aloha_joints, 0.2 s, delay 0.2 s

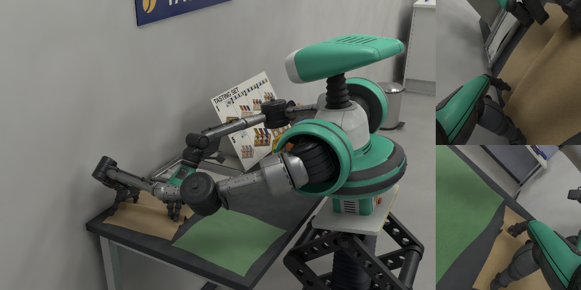R joints 85 5 -86 74 85 -55 -23, 483 181 842, 5 -3 -100, 4 100 -3, 96, tips 15 -12 123, 23 106 124, 6 99 126, -10 41 66, -21 39 59. L joints 74 30 -46 43 91 -78 -99, 674 250 841, 31 -2 -95, 5 100 0, 96, tips 15 13 123, 24 -93 127, 6 -107 126, -10 -40 66, -21 -39 59. Torso joints 211. Base. Camera -283 1263 1676, 46 -78 -42, -87 -49 -3
[1.294, 0.529, -0.807, 0.747, 1.595, -1.356, -1.728, 1.00, 0.015, 0.013, 0.123, 0.024, -0.093, 0.127, 0.006, -0.107, 0.126, -0.010, -0.040, 0.066, -0.021, -0.039, 0.059, 1.477, 0.080, -1.494, 1.297, 1.487, -0.956, -0.396, 1.00, 0.015, -0.012, 0.123, 0.023, 0.106, 0.124, 0.006, 0.099, 0.126, -0.010, 0.041, 0.066, -0.021, 0.039, 0.059, 0.211, 0.000, 0.000, 0.000]

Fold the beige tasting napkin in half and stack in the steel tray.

[1.307, 0.540, -0.803, 0.774, 1.589, -1.374, -1.701, 1.00, 0.015, 0.013, 0.123, 0.024, -0.105, 0.124, 0.006, -0.107, 0.126, -0.010, -0.040, 0.067, -0.021, -0.039, 0.059, 1.488, 0.090, -1.472, 1.317, 1.496, -0.967, -0.390, 1.00, 0.015, -0.012, 0.123, 0.023, 0.105, 0.124, 0.006, 0.106, 0.125, -0.010, 0.041, 0.066, -0.021, 0.039, 0.059, 0.211, 0.000, 0.000, 0.000]
